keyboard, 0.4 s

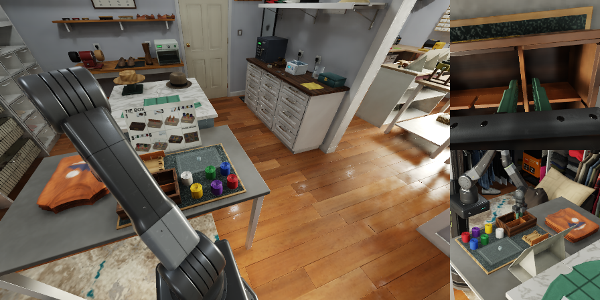R -386 672 467, 0 100 0, -95 0 -32, 22. Base. Camera 728, 0 64 76, 100 0 0

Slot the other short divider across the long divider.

> d1 r24
